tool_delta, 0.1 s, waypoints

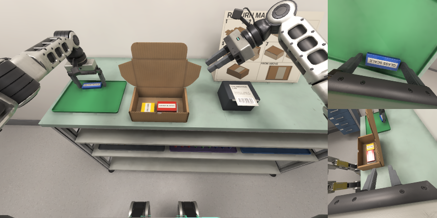R 168 273 418, -71 71 2, 2 0 100, 32. L -349 427 490, 0 100 -1, -100 0 -8, 108. Base. Head 0 52. Camera 445, 0 78 62, 100 0 0

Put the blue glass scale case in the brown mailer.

R500500500500499499500 L500500500500499501460 B500500500 E505496
